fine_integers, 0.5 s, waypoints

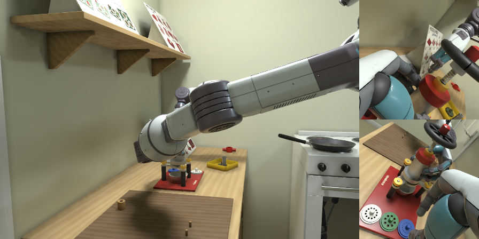R 837 -313 168, 0 0 -100, -5 100 0, 15, tips 22 33 153, 23 83 155, 9 54 93. L 780 -125 154, -53 -78 -34, -82 57 0, 46, tips 21 -26 153, 34 -92 155, 8 -92 155. Base. Camera 282 1089 457, 37 -92 -12, -93 -37 -1
83668,-31283,16758,715,-31383,-35,1521,2166,3312,15285,2292,8348,15469,872,5398,9305,78024,-12457,15357,9170,-17449,6477,4610,2111,-2551,15289,3409,-9182,15519,845,-9220,15457,0,0,0

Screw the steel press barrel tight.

83542,-31296,16834,471,-31388,16,1504,2152,3310,15280,2285,8366,15468,870,5397,9315,77990,-12523,15409,9286,-17468,6501,6744,2110,-1566,15288,3323,-10305,15403,846,-10440,15436,-9,-16,-5
